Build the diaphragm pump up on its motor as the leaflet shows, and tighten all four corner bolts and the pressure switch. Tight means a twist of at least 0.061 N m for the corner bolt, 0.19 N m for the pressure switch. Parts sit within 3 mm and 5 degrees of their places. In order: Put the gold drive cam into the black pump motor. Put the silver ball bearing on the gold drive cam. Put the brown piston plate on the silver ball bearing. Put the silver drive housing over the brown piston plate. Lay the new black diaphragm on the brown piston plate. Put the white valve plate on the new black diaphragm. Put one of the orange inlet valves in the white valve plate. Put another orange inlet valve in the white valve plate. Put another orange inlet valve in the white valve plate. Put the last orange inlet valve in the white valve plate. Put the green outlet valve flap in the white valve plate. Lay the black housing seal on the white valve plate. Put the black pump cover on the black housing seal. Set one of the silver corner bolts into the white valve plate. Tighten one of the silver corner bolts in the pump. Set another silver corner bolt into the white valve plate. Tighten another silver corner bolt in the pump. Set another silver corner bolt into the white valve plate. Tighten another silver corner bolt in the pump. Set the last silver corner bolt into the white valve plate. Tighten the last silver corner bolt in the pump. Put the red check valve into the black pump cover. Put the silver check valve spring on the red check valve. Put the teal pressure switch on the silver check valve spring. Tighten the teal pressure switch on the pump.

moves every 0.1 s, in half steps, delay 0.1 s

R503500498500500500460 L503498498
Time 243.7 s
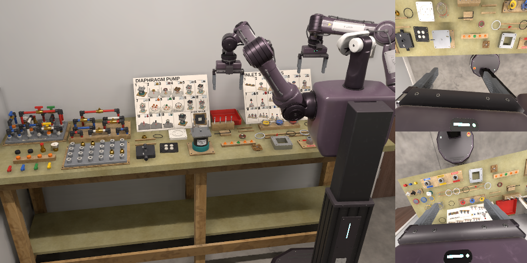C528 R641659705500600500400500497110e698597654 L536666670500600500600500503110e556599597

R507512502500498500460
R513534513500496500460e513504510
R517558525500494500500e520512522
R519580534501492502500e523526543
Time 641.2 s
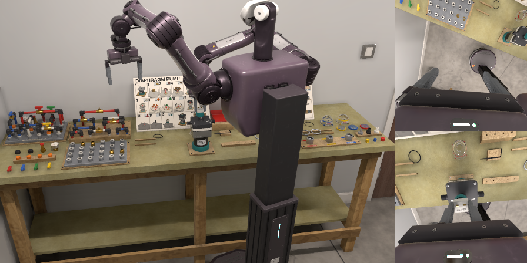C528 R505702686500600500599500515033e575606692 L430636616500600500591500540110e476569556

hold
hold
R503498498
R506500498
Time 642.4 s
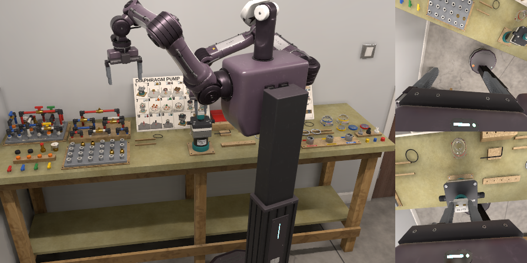C528 R506705685500600500599500515033e575608692 L429636616500600500591500540110e476569556

R503508498
R503508498
hold
R503498498
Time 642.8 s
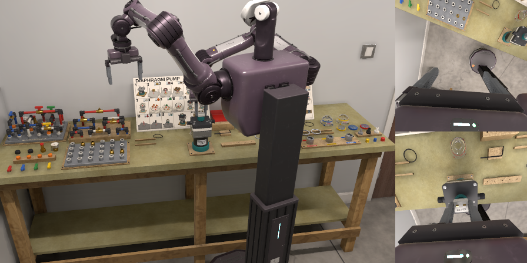C528 R506707685500600500599500515033e575609692 L430636616500600500591500540110e476569556

hold
hold
hold
hold
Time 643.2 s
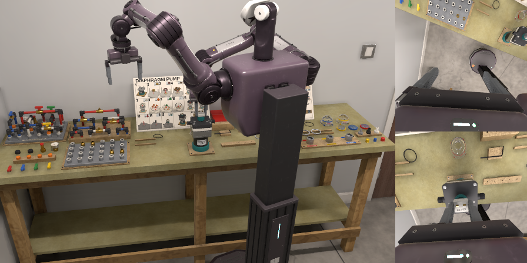C528 R506707685500600500599500515033e575609693 L429636616500600500591500540110e476569556

hold
R502498496500546500500
R502498496500592500500
R502498496500608500500e497514502
R502498496500612500500e496502498
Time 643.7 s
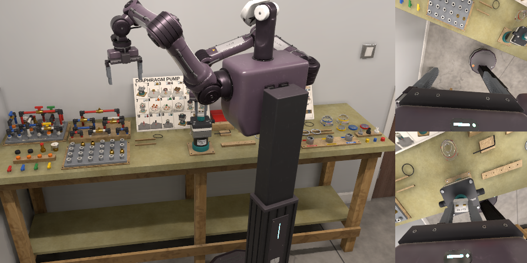C528 R506707685500600500596500471033e575612694 L429636617500600500591500540110e476569556

R502498496501612502500e496502498
R502498496501610502500e496502498
R502498496500610500500e496504498
R502498496501610502500e496502498
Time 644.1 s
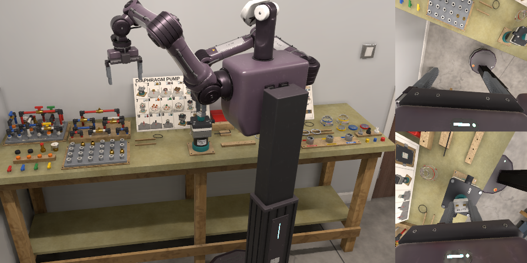C528 R506707685500600500541500409033e575612694 L429636616500600500591500540110e476569556

R502498496501610502500e497504500
R502496496500610500500e496500498
R502496496501610502500
R502496496501602502517e502520506
